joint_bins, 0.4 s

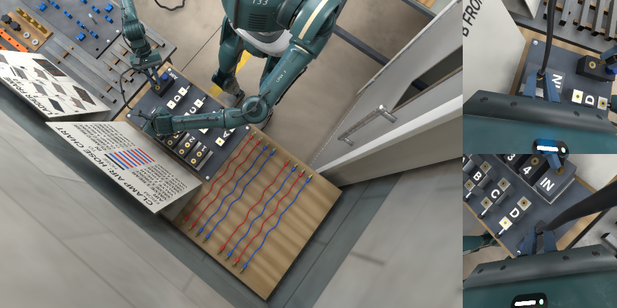R joints 66 68 -91 118 73 -38 -4, 427 -193 93, 33 48 -81, 82 -57 0, 14. L joints 71 3 -87 52 101 -51 -47, 560 -113 87, 5 -61 -79, -100 -8 0, 14. Torso joints 482. Base. Camera 640 366 1208, -15 -12 -98, -62 79 0

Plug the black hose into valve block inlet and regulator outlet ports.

128 128 128 128 128 128 128 0 126 128 129 127 128 129 126 0 128 128 128 128
